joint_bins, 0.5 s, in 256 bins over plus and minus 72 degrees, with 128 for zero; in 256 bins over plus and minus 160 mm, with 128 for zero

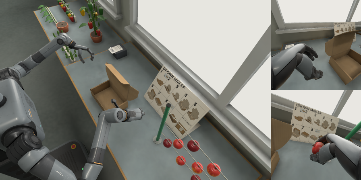R joints 23 59 -29 121 30 -70 77, 608 -231 970, 19 26 -95, 93 -35 9, 31, tips 23 34 124, 27 85 127, 6 79 129, -12 33 95. L joints 6 54 13 109 85 -72 22, 551 339 1000, -5 -62 -79, -100 8 0, 49, tips 17 -14 123, 27 -79 125, 6 -80 125, -16 -80 121. Torso joints 647. Base. Camera 321 -650 1895, 34 50 -80, 84 -54 2

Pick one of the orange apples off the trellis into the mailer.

150 107 92 131 116 99 122 43 128 128 128 128 128 128 128 128 128 128 128 128 128 128 128 128 128 128 128 132 128 128 128 128 128 128 128 128 128 128 128 128 129 128 128 128
